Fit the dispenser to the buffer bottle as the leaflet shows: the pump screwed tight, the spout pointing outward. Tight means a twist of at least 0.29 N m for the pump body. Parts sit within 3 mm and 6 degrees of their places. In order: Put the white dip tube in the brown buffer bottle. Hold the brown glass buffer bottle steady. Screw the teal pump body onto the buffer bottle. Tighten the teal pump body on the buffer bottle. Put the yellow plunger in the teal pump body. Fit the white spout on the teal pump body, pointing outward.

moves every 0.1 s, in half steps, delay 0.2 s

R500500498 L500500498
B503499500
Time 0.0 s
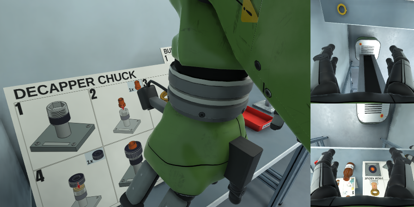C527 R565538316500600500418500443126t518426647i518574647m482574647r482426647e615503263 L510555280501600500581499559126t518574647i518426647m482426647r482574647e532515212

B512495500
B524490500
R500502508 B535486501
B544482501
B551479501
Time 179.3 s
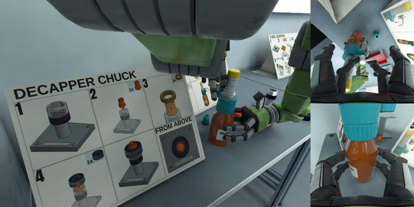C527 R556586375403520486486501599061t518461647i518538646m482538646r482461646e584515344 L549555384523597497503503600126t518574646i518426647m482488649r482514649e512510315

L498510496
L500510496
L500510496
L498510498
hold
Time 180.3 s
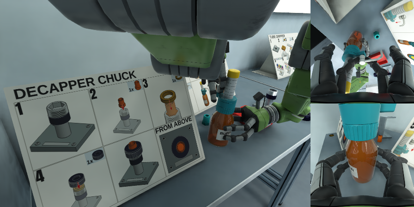C527 R556586375403520486486501599061t518461647i518538646m482538646r482461646e584515344 L548556384523597497503503600126t518574646i518426647m482488648r482514649e512511315

Lm500494499r500515502
Lm500495499r500515501
Lr500514500
Lm500498500r500512499
Lm500501502r500511499
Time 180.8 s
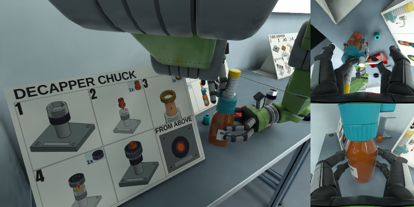C527 R557586375403520486486501599061t518461647i518538646m482538646r482461646e584515344 L548557384522597497502503600126t518574646i518426647m482483646r482536653e512511315

Lm500505501r500511498
Lm500506501r500511498
Lm500506501
hold
Lm500503500
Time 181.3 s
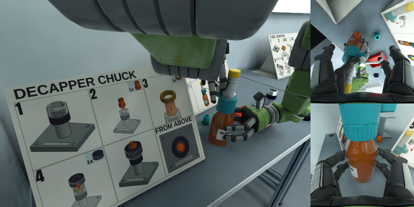C527 R557586375403520486486501599061t518461646i518538646m482538646r482461646e584515344 L548557384522597497502503600126t518574647i518426647m482486647r482553650e512511314

L498498498500502500500m500501498
L498494500500506500500m500496499
L496490502500510500500m500494499
L494486502500512500500m500494499
L494482500500512500500m500498499r500501499
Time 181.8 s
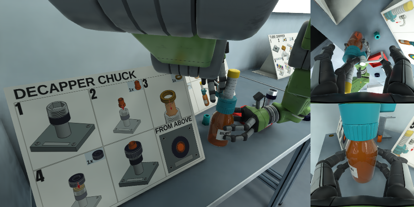C527 R556586375403520486486501599061t518461646i518538646m482538646r482461646e584515344 L548556384522597495507503600126t518574647i518426647m482485647r482555650e512510315

L496478498500510500500m500501500r500502498
L496474500502508500500m500503501r500502498
L496470502500506500500r500501498
L498462504500504500500
L500456506r500501499
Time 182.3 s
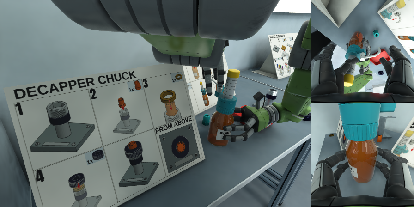C527 R556586375403520486486501599061t518461646i518538646m482538646r482461646e584515344 L547550385522597494515503599126t518574647i518426647m482484647r482557648e512506317

L502452508
L499448512
L499444516
L499446514
L499450512
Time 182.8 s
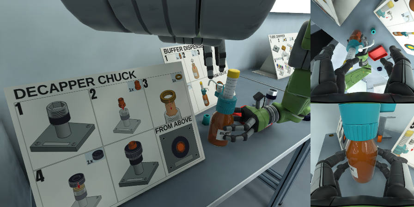C527 R556586375403520486486501599061t518461646i518538646m482538646r482461646e584515344 L547539388522597494516503599126t518574647i518426647m482485647r482558647e513500320

L500460508
L500472506
L500484504
hold
L498496498
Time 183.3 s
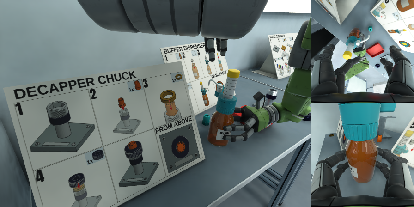C527 R556586375403520486486501599061t518461646i518538646m482538646r482461646e584515344 L547529391522597494516503599126t518574647i518426647m482485647r482558647e513492325

L498498496
hold
hold
hold
Rt500513498i500480496m500480496r500520496 Lt500490500i500511500m500451500r500506500
Rt500501500i500499500m500499500r500501500 Lt500495500i500505500m500446500r500511500
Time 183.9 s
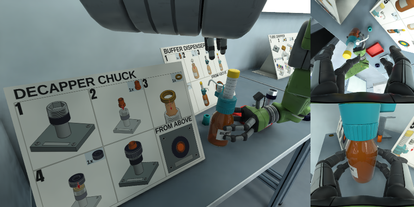C527 R556586375403520486486501599061t518461646i518538646m482538646r482461646e584515344 L547528391522597494516503599126t518574647i518426647m482485647r482558647e513491325

Rt500499500i500501500m500501500r500499500 Lt500504499i500497499m500452497r500515499
Rt500499500i500501500m500501500r500499500 Lt500507499m500477496
Rt500498500i500501500m500501500r500499500 Lt500504500r500505500
Rt500498500i500502500m500502500r500498500 Lt500501500
Rt500492500i500509500m500509500r500492501
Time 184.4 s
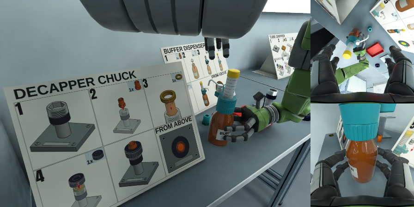C527 R556586375403520486486501599066t518458647i518540646m482541646r482459646e584515344 L547528391522597494516503599126t518574646i518427647m482428647r482574646e513491325

Rt500488500i500514500m500514500r500487501 Lm500499500
Rt500484500i500517500m500517500r500484501
Rt500487500i500516500m500515500r500485500
Rt501491500m500510500
hold
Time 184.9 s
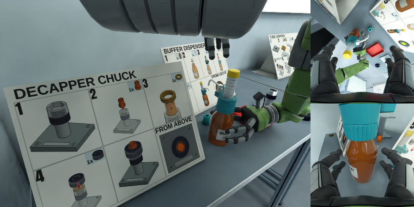C527 R556586375403520486486501599098t518442647i518557647m482557647r482443647e584515344 L547528391522597494516503599126t518574646i518426646m482426646r482574647e513491325

hold
hold
hold
hold
R502498498500500498500 L498498498
R506496498500500496500 L496496498
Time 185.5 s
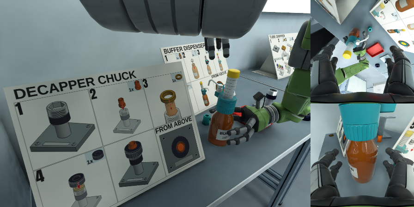C527 R556586375403520486486501599112t519436647i518564647m482564647r482437647e584515344 L547528391522597494516503599126t518574646i518426646m482426646r482574647e513491325

R512494501502498494500 L494494500500500502500
R520490503503498490500 L492492500502500504500
R528488505503498486500 L490488501502500506500
R532486508503498484500 L488484503502500506500
R536484510503496482500 L488482505502500506500
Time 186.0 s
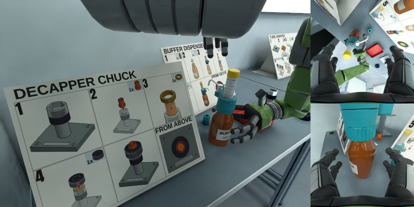C527 R560584376405526485485501599112t519436647i518564647m482564647r482437647e583514343 L545527392520598494516503599126t518574646i518426646m482426646r482574647e513490326

R539482512503496480500 L486482505502500508500
R541480514503496480500 L486484505502500508500
R543480514501496478500 L486482505502500508500
R545480514503496478500 L486480505502500508500
R545480512503496478500 L484480505502500508500
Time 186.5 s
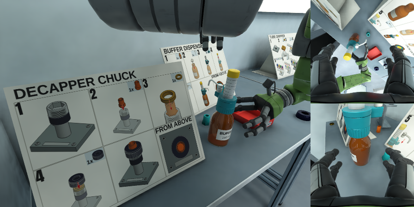C527 R572580380412545483482502598112t519436647i518564647m482564647r482436647e583508343 L541522394513599495515503599126t518574646i518426646m482426646r482574647e514484327

R543480512503496478500 L484480505504500508500
R540480510503496480500 L484482503502500508500
R536482510503496482500 L486484503502502508500
R532486510503498482500 L488486501502500508500
R526490507503498486500 L492488500502500506500
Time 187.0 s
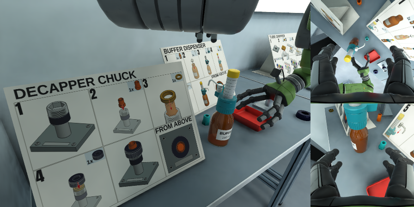C527 R583576383423561482479502598112t519436647i518564647m482564647r482436647e583504343 L537518396506600496516503599126t518574646i518426646m482426646r482574647e514479328

R524490505501498488500 L494488500502500504500
R518492503500498492500 L494492500
R512494503500498494500 L494494500500500502500
R506496502502500496500 L496496500500500502500
hold
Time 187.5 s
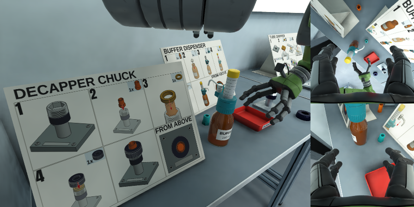C527 R589574385429568482478503598112t519436647i518564647m482564647r482436647e584503344 L535516397502600497515503599126t518574646i518426646m482426646r482574647e514476329

R500498496500500500500
hold
hold
R498500498
hold
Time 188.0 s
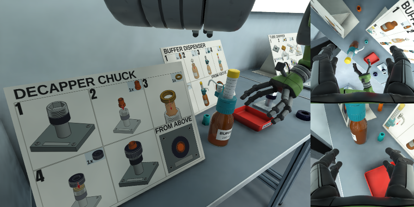C527 R590574386430569482478503598112t519436647i518564647m482564647r482436647e584503344 L535516397501600497515503599126t518574646i518426646m482426646r482574647e514476329

hold
hold
hold
L498498496
hold
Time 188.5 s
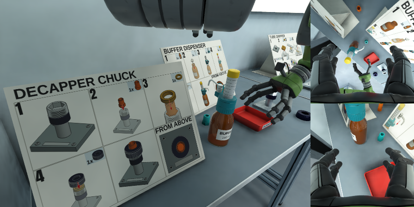C527 R589574386430569482478503598112t519436647i518564647m482564647r482436647e584503344 L535516397501600497515503599126t518574646i518426646m482426646r482574647e514476329

hold
hold
hold
hold
hold
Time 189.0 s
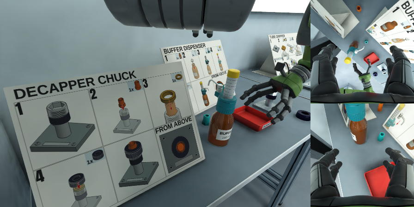C527 R589574386430569482478503598112t519436647i518564647m482564647r482436647e584503344 L535516397501600497516503599126t518574646i518426646m482426646r482574647e514476329

done
